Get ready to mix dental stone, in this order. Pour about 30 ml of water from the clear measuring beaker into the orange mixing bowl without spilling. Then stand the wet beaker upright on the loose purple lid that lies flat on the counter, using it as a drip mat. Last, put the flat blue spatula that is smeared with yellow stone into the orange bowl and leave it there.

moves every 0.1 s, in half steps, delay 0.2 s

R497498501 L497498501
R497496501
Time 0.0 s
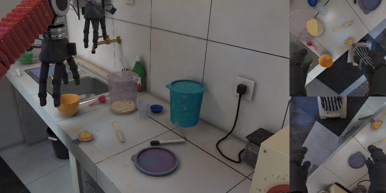C525 R443572413503600500510500599126t518426647i518574647m482574647r482426647e410550350 L452557514500600503489503401126t518574647i518426647m482426647r482574647e379540531

R497490501 L498498499
R498482499e497486501 L498498499e497494505
R497478501e496480500 Le495488509
R496472500e496474500 L497498501e494484511
R496470500e495474502 Le494484511
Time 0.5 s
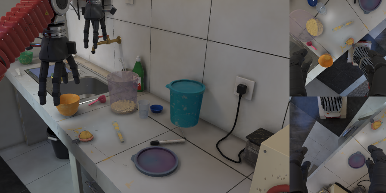C525 R443571413503600500510500599126t518426647i518574647m482574647r482426647e410549351 L452558514500600503489503401126t518574647i518426647m482426647r482574647e379539532

R500464500e493466501 Le492480511
R499462502e492464503 Le493478514
R497458501e492460503 Le493476514
R497456501e492458503 Le493476514
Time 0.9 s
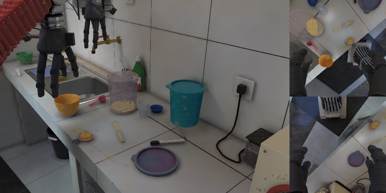C525 R443565413503600500510500599126t518426647i518574647m482574647r482426647e408543351 L452558514500600503489503401126t518574647i518426647m482426647r482574647e378536534

R498452499e492456503 Le493474514
R498452499e494456503 Le493474514
R498452499e492454503 Le493472514
R497456501e494456503 Le493472512
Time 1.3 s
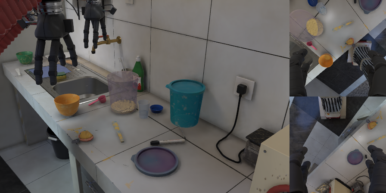C525 R443556413503600500510500599126t518426647i518574647m482574647r482426647e407534352 L452558514500600503489503401126t518574647i518426647m482426647r482574647e376530536

R499454502e494456503 Le493472512
R499456502e494460503 Le494474511
R498462499e495464502 Le495478509
R498464499e496468500 Le496480507
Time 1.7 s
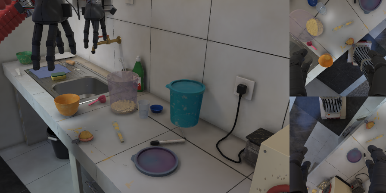C525 R443547413503600500510500599126t518426647i518574647m482574647r482426647e405525353 L452558514500600503489503401126t518574647i518426647m482426647r482574647e375524539

R498468499e497472501 Le496482507
R498472499e497476501 L498494499e497484505
R500478500e497482501 Le498488504
R500484500e499488502
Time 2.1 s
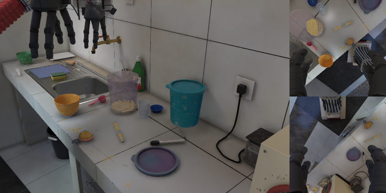C525 R443540413503600500510500599126t518426647i518574647m482574647r482426647e404518353 L452558514500600503489503401126t518574647i518426647m482426647r482574647e374520541

hold
hold
L497496501
hold
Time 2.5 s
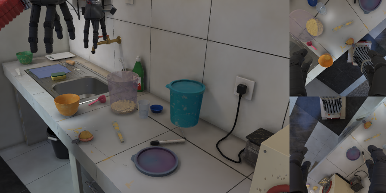C525 R443537413503600500510500599126t518426647i518574647m482574647r482426647e404515353 L452558514500600503489503401126t518574647i518426647m482426647r482574647e374518541

hold
hold
L498498499501498498500t500496500i500504500m500504500r500496500
L501502498500496496500t500493500i500508500m500508500r500492500e501512507
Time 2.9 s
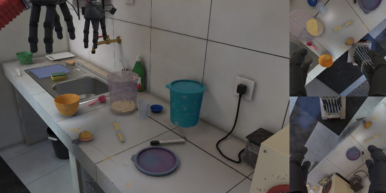C525 R443538413503600500510500599126t518426647i518574647m482574647r482426647e404515353 L452558514500600503489503401126t518574647i518426647m482426647r482574647e374518541

L502506496501492494500t500490500i500510500m500510500r500490500e499520511
L505510496500488491500t500490500i500510500m500510500r500490500
L506514492501484489500t500491500i500510500m500510500r500490500e498526512
L509516491503482486500t500493500i500510500m500510500r500490500e499532515
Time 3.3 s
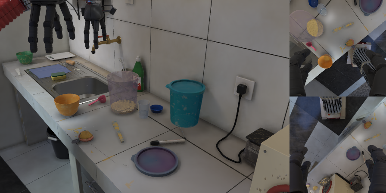C525 R443537413503600500510500599126t518426647i518574647m482574647r482426647e404515353 L453558514502600503492503400117t518567647i518434647m482434647r482566647e374520542

L511522492503478481500t500495500i500511500m500511500r500489500e498536517
L515524492504476480500t500495500i500509500m500509500r500491500e496536516
L516526491504474480500t500494500i500504500m500504500r500496500e500534513
L520530488504472480500t500493500i500503500m500503500r500497500e502530510
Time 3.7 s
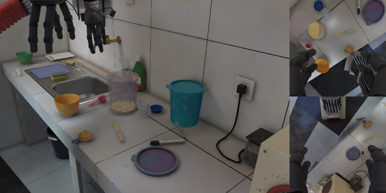C525 R443537413503600500510500599126t518426647i518574647m482574647r482426647e404515353 L455562512512599506505505400094t518556647i518446647m482446647r482554647e373526545

L522536489505470478500t500496501i500512500m500512500r500488500e503528508
L523540490508472477500t500503500i500501500m500501500r500499500e508532506
L523538492508472477500t500501500i500499500m500499500r500501500e509528505
L523540492508472477500t500499499i500499500m500499500r500501500e513524500
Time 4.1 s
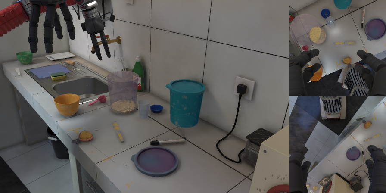C525 R443538413503600500510500599126t518426647i518574647m482574647r482426647e404515353 L460569511524596513526506404080t518549647i518453647m482453647r482547647e374532547

L521540491509474480500t500496500i500498500m500498500r500502500
L521544491509474480500t500497500
L522544489509474480500
L523546492510474481500e532512487
